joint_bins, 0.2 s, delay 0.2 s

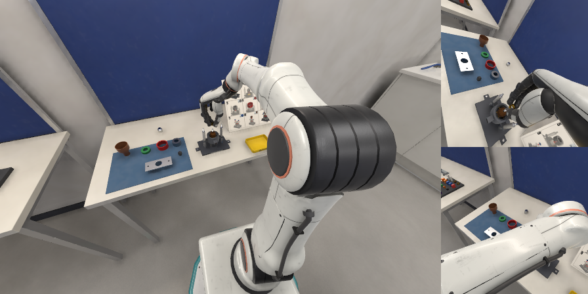R joints 9 2 100 15 68 -83, 599 29 161, 0 -1 -100, 74 67 0, 7, tips 21 49 176, 33 77 178, 9 79 178, -15 60 80, -31 60 72. Torso joints 364. Camera 19 136 592, 68 -17 -72, -25 -97 0

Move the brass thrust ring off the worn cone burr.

132 129 126 128 132 123 0 128 128 128 128 128 128 128 128 128 128 128 128 128 128 128 128
